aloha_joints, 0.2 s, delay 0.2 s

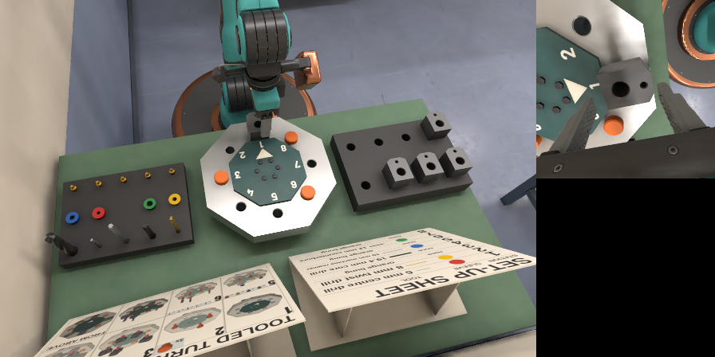R joints -9 -24 124 0 80 -91, 404 53 131, 0 0 -100, -98 -18 0, 72. Camera 905 34 777, -47 4 -88, 3 100 3
[-0.155, -0.421, 2.158, -0.004, 1.402, -1.597, 0.65]

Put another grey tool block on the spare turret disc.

[-0.398, -0.304, 2.051, -0.003, 1.394, -1.354, 0.65]
